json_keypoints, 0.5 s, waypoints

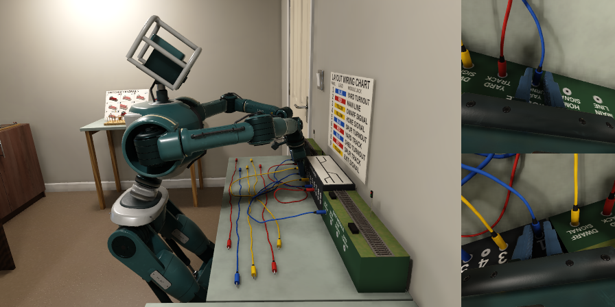R 529 134 51, 20 17 -96, 0 99 17, 20. L 525 316 50, 21 -9 -97, -1 100 -9, 20. Base. Camera 324 -1049 508, -6 95 -30, 100 5 -5
{"right": {"points": [504.3, 113.6, 167.0, 528.7, 114.2, 47.8, 528.6, 153.2, 54.6]}, "left": {"points": [499.9, 326.4, 167.0, 524.4, 336.0, 48.3, 524.7, 296.4, 51.8]}, "base": [0.0, 0.0, 0.000]}

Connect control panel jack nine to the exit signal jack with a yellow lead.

{"right": {"points": [466.8, 45.4, 240.1, 490.5, 44.1, 120.8, 493.2, 83.0, 127.5]}, "left": {"points": [452.3, 340.9, 239.7, 476.4, 352.2, 121.0, 479.5, 312.7, 124.5]}, "base": [0.1, 0.0, 0.000]}
